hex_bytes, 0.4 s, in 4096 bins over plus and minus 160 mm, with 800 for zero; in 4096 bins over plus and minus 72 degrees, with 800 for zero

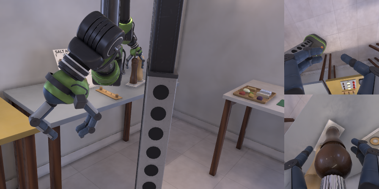R -14 452 1822, 1 100 2, -98 1 -21, 100, tips 0 -59 145, 12 58 147, -12 58 147. L -140 293 481, 0 100 0, -87 0 -49, 42, tips 0 30 129, 12 -29 131, -12 -29 131. Base. Camera 605, 3 35 94, 100 -9 0

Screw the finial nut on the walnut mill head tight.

7F78007EC8008008003518008008008008008008008008007FC7FE7FE800800800AB5800800800800800800800800800800800800
